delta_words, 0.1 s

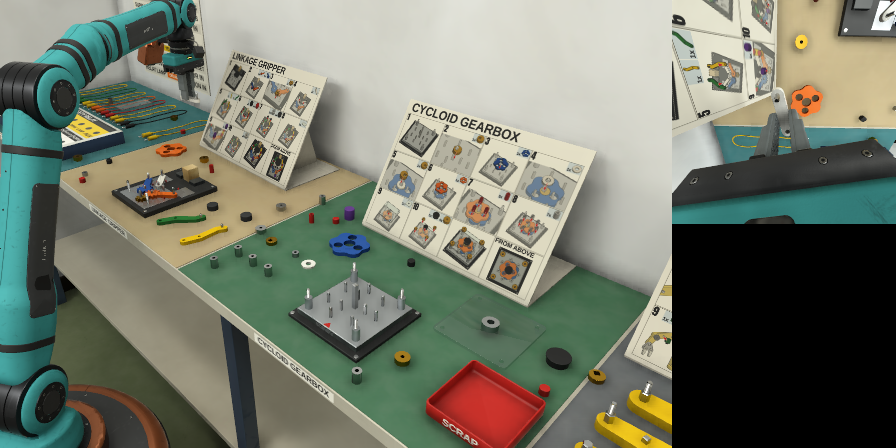R -424 479 1572, 0 100 1, -52 0 -85, 15. Base. Camera 1498, 0 50 87, 100 0 0

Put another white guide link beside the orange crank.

R right 3 up 1 near 83 ccw 7 close 15 B500500500
